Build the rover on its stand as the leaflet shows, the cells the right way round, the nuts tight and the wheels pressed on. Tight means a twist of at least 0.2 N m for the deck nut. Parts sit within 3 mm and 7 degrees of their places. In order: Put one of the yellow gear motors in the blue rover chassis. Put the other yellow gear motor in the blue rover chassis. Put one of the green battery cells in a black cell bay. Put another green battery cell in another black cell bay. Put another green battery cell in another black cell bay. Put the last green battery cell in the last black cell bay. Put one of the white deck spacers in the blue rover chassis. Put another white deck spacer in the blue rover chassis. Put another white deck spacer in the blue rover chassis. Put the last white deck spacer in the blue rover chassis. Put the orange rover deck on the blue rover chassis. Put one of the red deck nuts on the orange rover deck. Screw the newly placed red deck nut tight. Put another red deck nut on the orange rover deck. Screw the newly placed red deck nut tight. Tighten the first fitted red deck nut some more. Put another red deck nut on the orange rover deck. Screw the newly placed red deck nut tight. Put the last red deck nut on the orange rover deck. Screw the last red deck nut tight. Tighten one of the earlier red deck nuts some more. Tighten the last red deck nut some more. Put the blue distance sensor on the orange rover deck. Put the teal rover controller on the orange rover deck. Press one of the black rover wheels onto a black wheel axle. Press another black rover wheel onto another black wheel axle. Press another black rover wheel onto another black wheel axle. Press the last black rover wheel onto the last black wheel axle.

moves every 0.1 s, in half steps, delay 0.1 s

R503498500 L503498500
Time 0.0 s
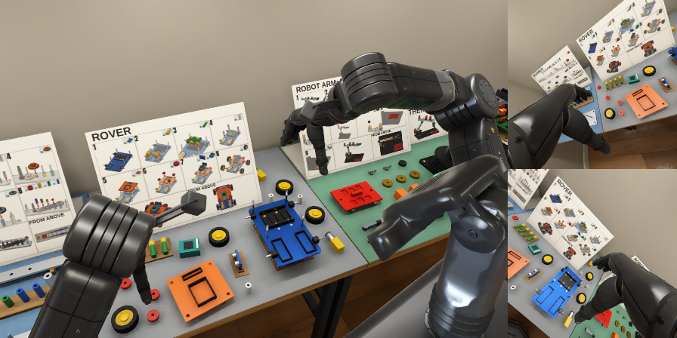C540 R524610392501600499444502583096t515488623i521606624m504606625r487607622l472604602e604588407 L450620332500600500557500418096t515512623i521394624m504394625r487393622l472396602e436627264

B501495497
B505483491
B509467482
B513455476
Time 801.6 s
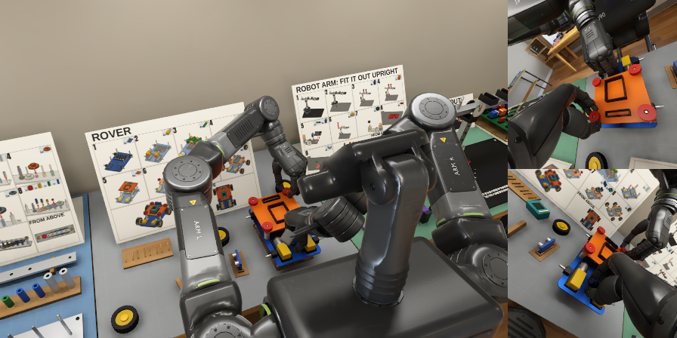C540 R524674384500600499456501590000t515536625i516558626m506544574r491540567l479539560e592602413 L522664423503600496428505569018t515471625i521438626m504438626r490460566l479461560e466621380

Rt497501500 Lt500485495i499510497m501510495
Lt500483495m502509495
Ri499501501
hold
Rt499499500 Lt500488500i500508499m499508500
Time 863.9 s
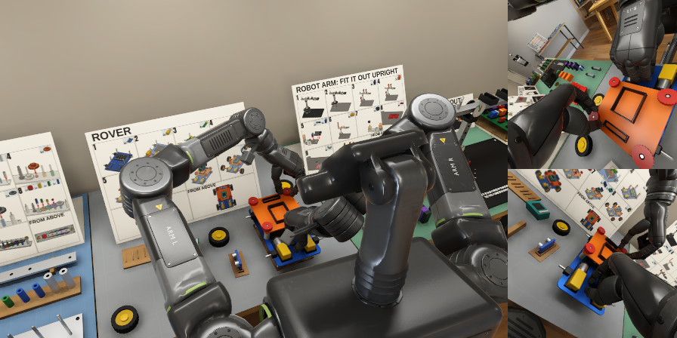C540 R524674384499600499456500590000t515536624i516557625m506544574r491540567l479539560e592603413 L522664423504600499402505517016t515470626i521439626m505437627r489457556l478458551e448615372

L499500502500578500500e575520540
L499500502500588500500
L499500502502592501500
Rt500499501 L500500500501592503500
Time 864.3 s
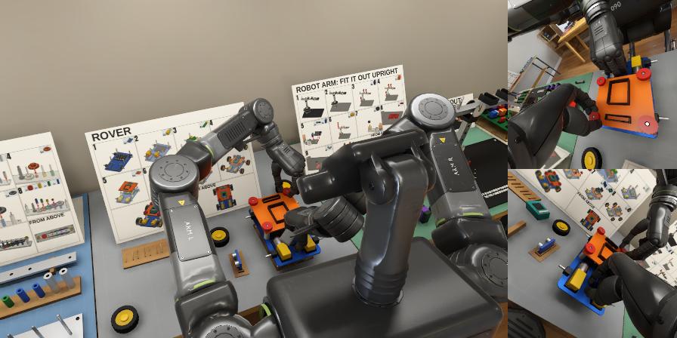C540 R524674384499600499456500590000t515536624i516557625m506544574r491540567l479539560e592603413 L521664423504600497421505562016t517469626i521439626m505437627r489457556l478458551e459619378

Ri498503501 L500500500499574502500e592502523
L501500498499540502500
Rt500499501i498503501
Lt493494496i500503499
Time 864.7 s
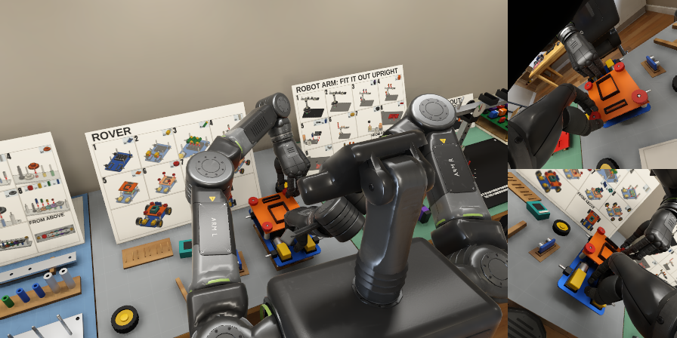C540 R524674384499600499456500590000t515536625i516557626m506544574r491540567l479539560e592603413 L521664423502600496452504588016t519470626i521439626m504439626r489457556l478458551e476620383

Lt489494496i500505499
Lt485493495i500507498
Lt487486493i500508498
Ri498503500 Lt492479492i500508497
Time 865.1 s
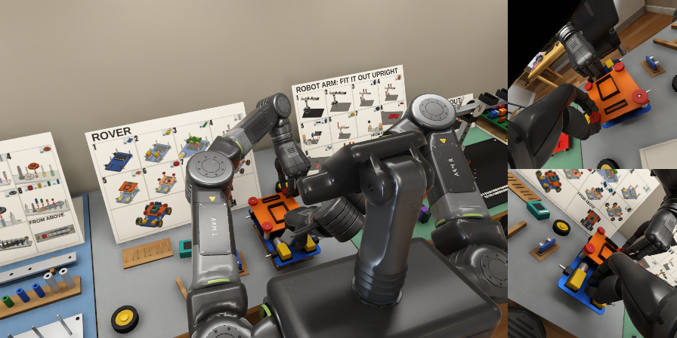C540 R524674384499600499456500590000t515537625i516557626m506544574r491540567l479539560e592603413 L522664423502600496452504588017t509473624i521440626m505441626r489457556l478458551e476620383

Lt503479494
hold
Rt500497500
Rt500497500 Lt508510502i500495500m500495500
Ri499503500 Lt507516502
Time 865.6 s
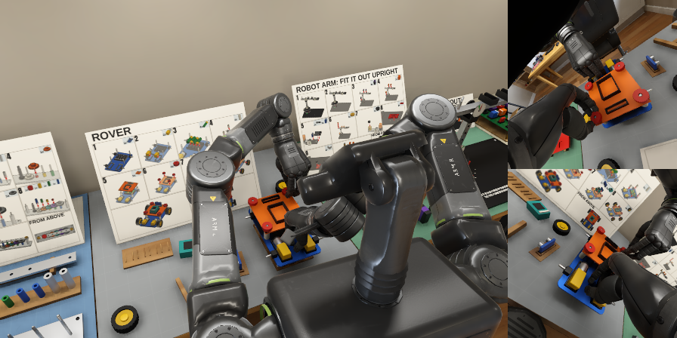C540 R524674384499600499456501590000t515537625i516558626m506544574r491540567l479539560e592603413 L522664423502600496452504588009t500465621i522440625m505442625r489457556l478458551e476620383

Lt507518502i499495499m501495499
Lt506521501i500495500m501495499
Lt506509500m500495500
Rt500497501 Lt505501501
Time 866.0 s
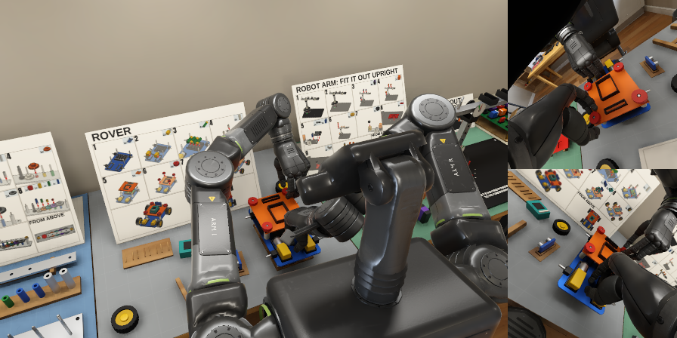C540 R524674384500600499456501590000t515537624i516558625m506544574r491540567l479539560e592603413 L521664423502600496452504588033t508484623i521434625m506436625r489457556l478458551e476620383

Ri499502501 Lt504495501
Li499499500m499499500
hold
Rt499497501 Lt501500500
